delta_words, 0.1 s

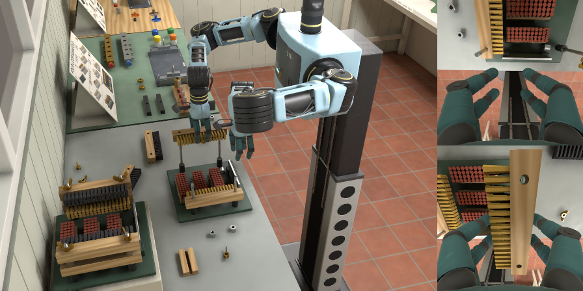R -73 931 1344, 0 100 0, -23 0 97, 51, tips 19 -32 130, 19 36 131, -19 36 131, -19 -32 131. L 63 924 1231, 0 100 0, -24 0 97, 35, tips 19 26 131, 19 -25 131, -19 -25 131, -19 25 131. Base. Camera 1115, -1 59 81, 100 1 0

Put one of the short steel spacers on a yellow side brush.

R left 3 up 2 away 3 tipaway 0 close 15t500523494i500461487m500461487r500534487 L right 1 down 1 away 5i500500500r500500500 B500500500
